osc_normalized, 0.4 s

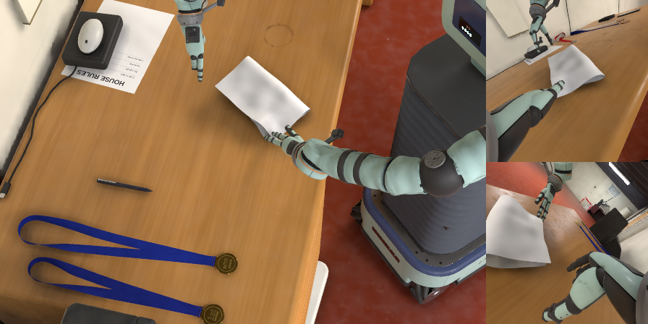R 549 -460 827, -1 0 -100, 53 85 0, 49, tips 13 -3 104, 13 81 105, 6 37 62. L 456 -143 754, -37 -10 -92, -42 91 6, 24, tips 47 -87 63, 22 -118 85, 4 -130 85. Camera 953 576 2253, -21 -45 -87, -85 52 -6

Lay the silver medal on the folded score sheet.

[0.000, 0.000, 0.000, 0.000, 0.000, 0.000, -0.33, 0.000, -0.022, -0.003, 0.000, 0.023, -0.003, 0.000, 0.000, 0.000, 0.000, 0.000, 0.000, 0.000, 0.000, 0.000, 0.42, 0.000, 0.000, 0.000, 0.000, 0.000, 0.000, -0.008, 0.002, 0.007]
